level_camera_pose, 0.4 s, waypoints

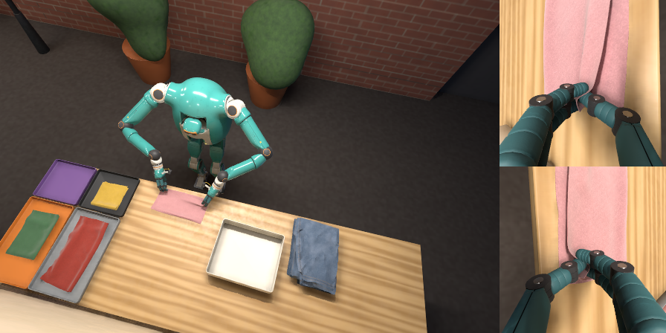R -465 1654 730, 20 74 -64, -18 -62 -77, 0, tips 0 -3 145, 12 -1 146, -12 6 147. L -197 1653 635, -49 74 -45, 23 62 75, 0, tips 0 3 145, 12 -1 146, -12 -5 147. Base. Camera 2483, 5 87 48, 100 -5 0
R384913432520574436482438423000t500500500i500500500m500500500 L451913409451574455523562575000t500500500i500500500m500500500 B500500500

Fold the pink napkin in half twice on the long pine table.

R384914433520574436482438424000t500526483i500481489m500477487 L451913410451574454523562575000t500475484i500519489m500521489
